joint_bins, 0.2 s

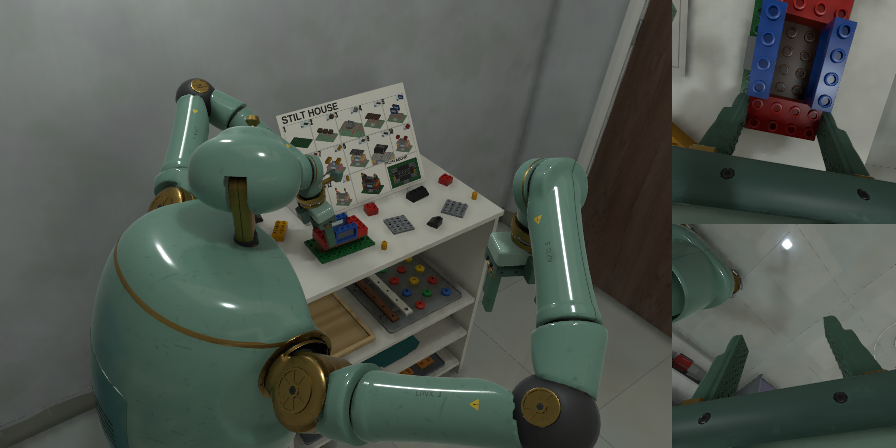R joints 156 57 -101 104 -115 145 -68, 460 -300 318, 0 0 -100, 87 -49 0, 73. L joints -29 124 37 131 100 -66 85, 492 269 54, 26 -1 -97, -6 -100 0, 63. Torso joints 145. Base. Camera -118 -631 926, 46 64 -61, 82 -57 2

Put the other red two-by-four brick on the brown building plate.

127 128 128 128 128 127 129 169 122 125 134 127 128 123 129 180 129 128 128 128
